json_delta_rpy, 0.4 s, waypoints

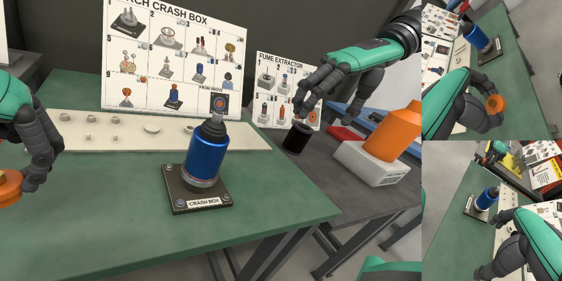R 355 -453 182, 0 0 -100, 51 86 0, 85, tips 15 -4 125, 24 97 126, 6 97 125, -10 41 66, -21 39 59. L 466 -30 86, 0 0 -100, 5 100 0, 30, tips 16 -22 124, 24 -67 125, 5 -67 125, -10 -42 56, -22 -42 51. Base. Head -42 14. Camera 253 -62 271, 56 -65 -51, -61 -74 27

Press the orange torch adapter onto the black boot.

{"right": {"position": {"x": -0.3, "y": -0.3, "z": 0.1}, "thumb": {"thumb_x": 0.0, "thumb_y": 0.4, "thumb_z": 0.0}, "index": {"index_x": -0.3, "index_y": -0.7, "index_z": -0.2}, "middle": {"middle_x": -0.1, "middle_y": 0.1, "middle_z": 0.8}, "little": {"little_x": 0.2, "little_y": 0.0, "little_z": -0.3}}, "left": {"position": {"x": -6.5, "y": -55.8, "z": 45.3}, "rotation": {"roll": -0.3, "pitch": -0.3, "yaw": 0.5}, "grip": 0.16, "thumb": {"thumb_x": 1.0, "thumb_y": -21.0, "thumb_z": -5.0}, "index": {"index_x": -1.3, "index_y": 10.4, "index_z": -2.9}, "middle": {"middle_x": 0.0, "middle_y": 9.9, "middle_z": -3.6}, "ring": {"ring_x": -0.1, "ring_y": 0.1, "ring_z": 0.0}, "little": {"little_x": 0.3, "little_y": -0.1, "little_z": 0.2}}, "base": {"forward": 0.2, "left": 0.0, "turn_left": 0.0}}
